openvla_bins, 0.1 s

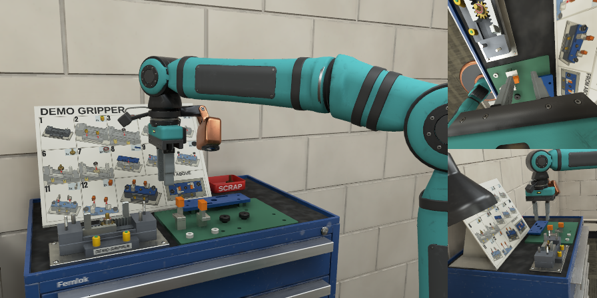R -131 65 856, -1 99 17, -43 -16 89, 36. Camera 323, 1 -98 -18

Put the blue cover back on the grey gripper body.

141 126 142 128 128 128 83
